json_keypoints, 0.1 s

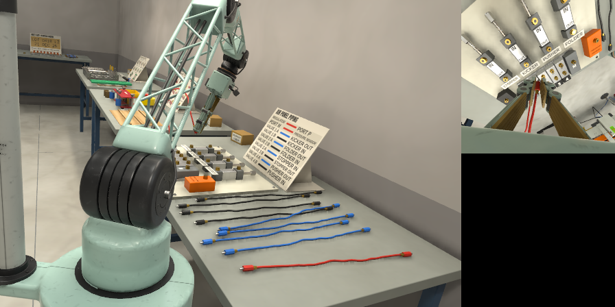R 903 -45 178, -20 34 -92, -94 20 28, 13. Base. Camera -617 -176 534, 96 -1 -29, 3 -99 13
{"arm": {"points": [926.7, -86.1, 288.5, 918.6, -48.1, 173.7, 887.2, -41.6, 182.9]}, "base": [0.0, 0.0, 0.000]}

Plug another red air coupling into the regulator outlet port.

{"arm": {"points": [970.5, -72.1, 276.9, 964.0, -14.0, 171.6, 944.0, -12.6, 175.6]}, "base": [0.1, 0.0, 0.000]}
